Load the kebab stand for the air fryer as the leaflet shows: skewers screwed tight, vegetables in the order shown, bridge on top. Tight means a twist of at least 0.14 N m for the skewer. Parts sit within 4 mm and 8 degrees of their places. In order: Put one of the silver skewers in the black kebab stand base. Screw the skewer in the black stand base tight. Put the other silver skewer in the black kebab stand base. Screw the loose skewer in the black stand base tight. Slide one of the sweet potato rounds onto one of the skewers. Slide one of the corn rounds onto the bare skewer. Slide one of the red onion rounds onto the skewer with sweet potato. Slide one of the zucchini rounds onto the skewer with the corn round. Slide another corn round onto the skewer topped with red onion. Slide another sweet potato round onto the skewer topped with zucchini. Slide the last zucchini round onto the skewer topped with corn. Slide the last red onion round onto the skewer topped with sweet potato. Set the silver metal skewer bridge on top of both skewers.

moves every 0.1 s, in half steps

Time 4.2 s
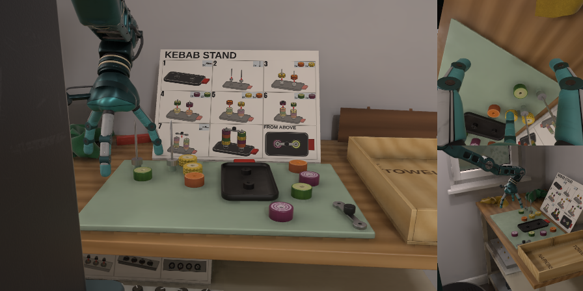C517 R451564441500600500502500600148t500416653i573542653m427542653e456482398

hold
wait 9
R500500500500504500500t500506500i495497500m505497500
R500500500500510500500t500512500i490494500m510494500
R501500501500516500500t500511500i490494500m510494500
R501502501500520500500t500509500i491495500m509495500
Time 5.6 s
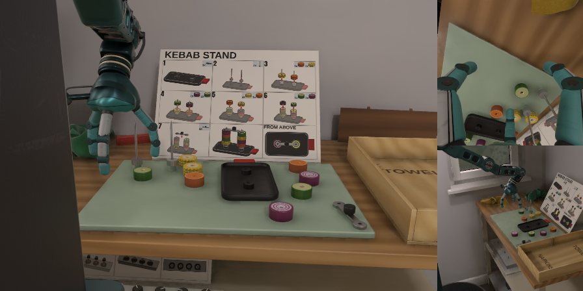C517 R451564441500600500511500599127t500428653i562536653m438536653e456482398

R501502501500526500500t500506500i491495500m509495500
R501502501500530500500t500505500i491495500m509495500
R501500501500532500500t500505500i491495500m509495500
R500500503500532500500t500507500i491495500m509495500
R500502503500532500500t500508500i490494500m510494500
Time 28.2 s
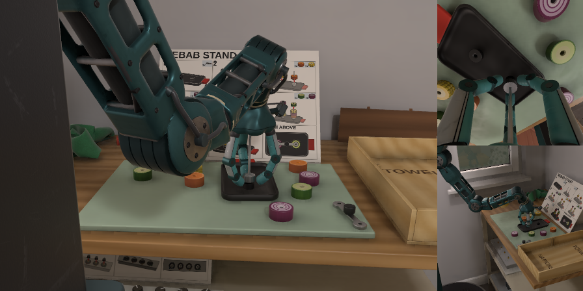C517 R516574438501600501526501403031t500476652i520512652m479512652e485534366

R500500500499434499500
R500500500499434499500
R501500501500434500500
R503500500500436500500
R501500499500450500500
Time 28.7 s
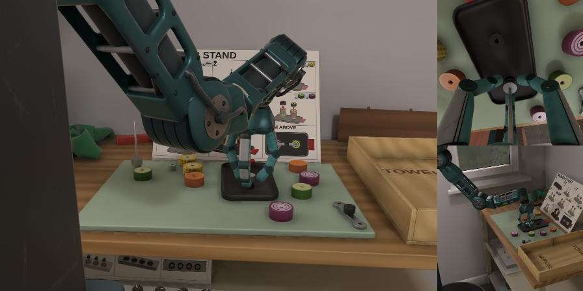C517 R516574438501600501575500433031t500476652i520512652m479512652e491528371

R500500500499474501500
hold
hold
hold
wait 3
Rt500505500i496498500m504498500
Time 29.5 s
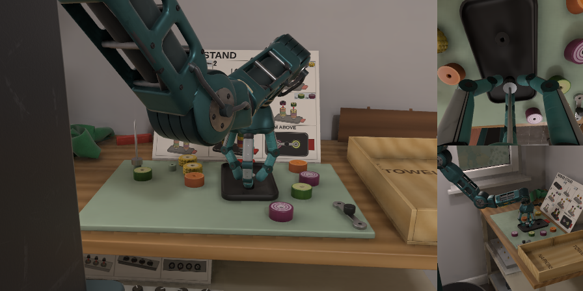C517 R516574438500600501579500438030t500476652i520512652m479512652e492526372

hold
Rt500505500i496497500m504498500
Rt500505500i495497500m504498500
Rt500501500i499500500m501500500
Rt500504498i494497497m505497497
Rt500508496i489494494m510494495
Rt500511494i486492492m514492492
hold
Rm513493493
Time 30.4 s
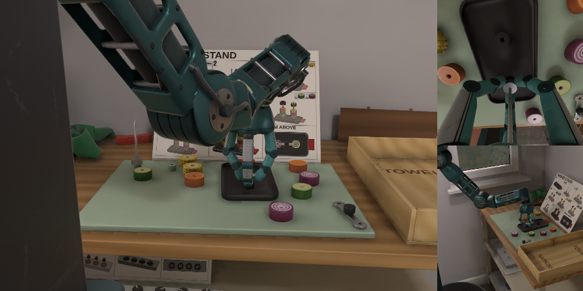C517 R516574438500600501579500438019t500482652i515509652m484509652e492526372

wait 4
R499498499500506500500
R499498499500518500500
R499498499500528500500
R499498499500532500500
R500498500500534500500
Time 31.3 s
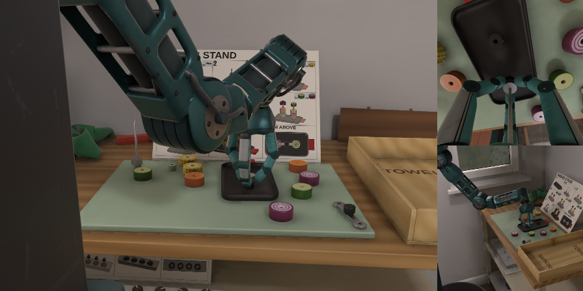C517 R516574438501600500567500426020t500482652i515509652m484509652e491529370

R500498500500534500500
R500498500503534500500
R499498499503532500500
R500498500500532500500
R500498500500532500500
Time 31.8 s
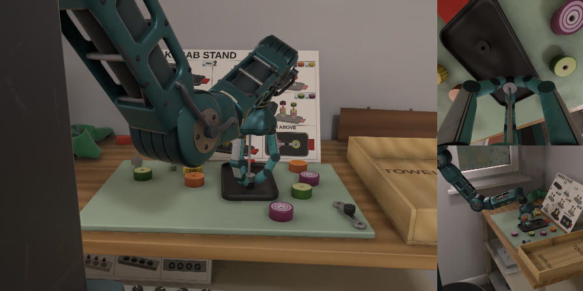C517 R516574438500600501543500410019t500482652i515509652m484509652e488532367

R499498499500532500500
R499498499500532500500
R500498500500532500500
R499498499501532499500
R499498499501534499500
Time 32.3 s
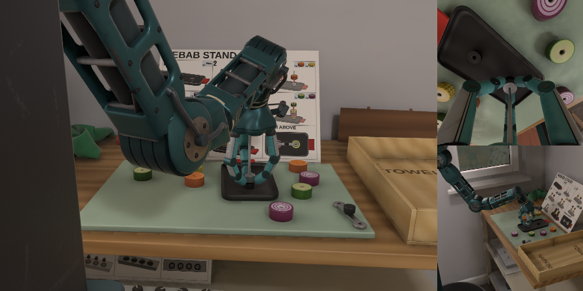C517 R516574437501600501515501401020t500482652i515509652m484509652e485534365

R500498500500526500500
hold
R500498500500504500500
hold
hold
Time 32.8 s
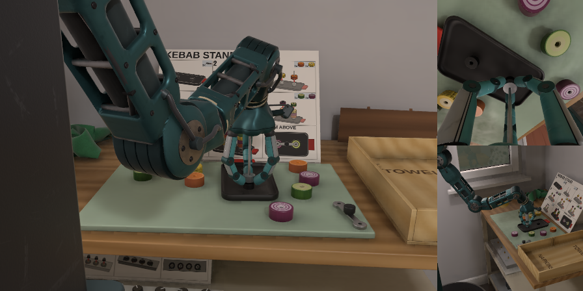C517 R516574437501600501503500400020t500482652i515509652m484509652e483534365

R500500500t500505498i493496497m507496497
Rt500499500i499500500m501500500
Ri501500500m499500500
Rt500499500i501501500m499501500
Rt500498500i502501500m498501500
Rt500497500i502501500m498501500
Rt500498500
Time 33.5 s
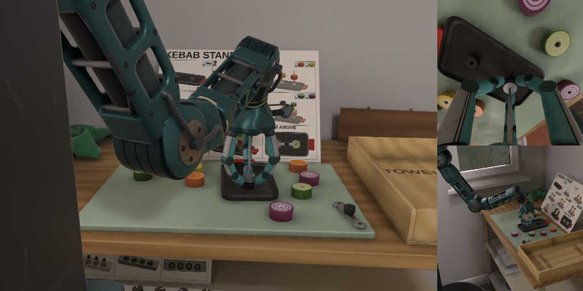C517 R516574437501600501503501400026t500478652i518510653m481511652e483534365

Rt500499500i502501500
Rt500499500i502501500m499501500
Ri502501500
Rt500499500
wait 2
R500500500500486500500
R500500500500462500500
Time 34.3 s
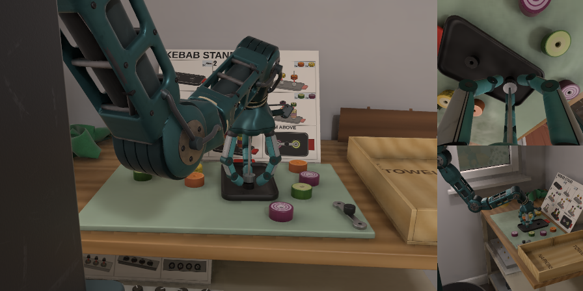C517 R516574437501600501506501400030t500476652i521512653m480512652e484534365

R500500500500442500500
R500500500499436499500
R500500500499434499500
R500500500500434500500
R500500500499434501500
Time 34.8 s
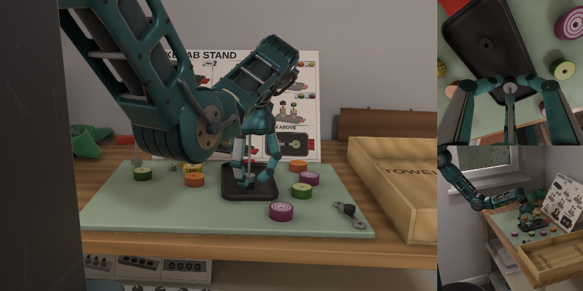C517 R516574437502600501553500415030t500476652i521512653m480512652e489530369

R500500500499436501500
R500500500500436500500
R500500500500450500500
R500500500500474500500
R499500501500492500500
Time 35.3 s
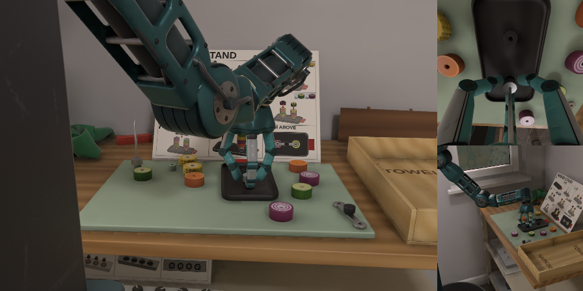C517 R516574438501600501588499453030t500476652i521512653m480512652e494524374

hold
hold
R501500501
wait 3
Rt500504500i495497500m504498500
hold
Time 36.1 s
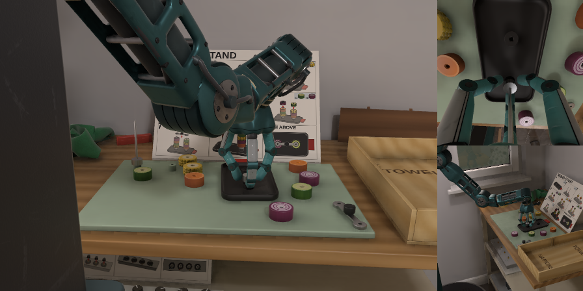C517 R516574438501600501588499453029t500477652i520511653m480511652e494524374

Rt500504500i495497500m504498500
Rt500504500i495497500m504497500
Rt500501500i497498499m502499499
Rt500505498i492496496m507496496
Rt500509495i487493492m512493493
Rt500510495i486492492m514492493
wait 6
